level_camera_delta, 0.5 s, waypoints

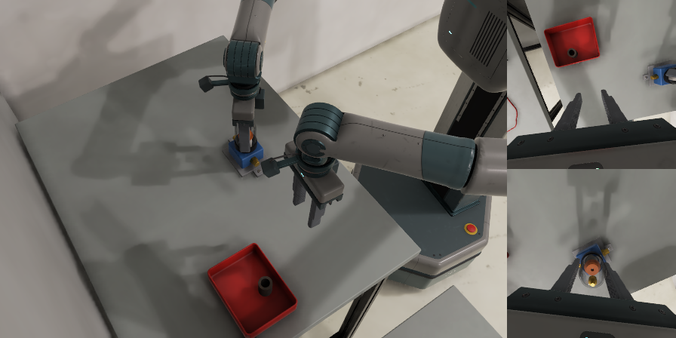R -22 952 750, 0 100 0, 6 0 100, 57. L 105 862 489, 1 100 0, -47 0 88, 48. Camera 1041, 0 82 57, 100 0 0

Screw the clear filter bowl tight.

R500500501500499500486 L500500500
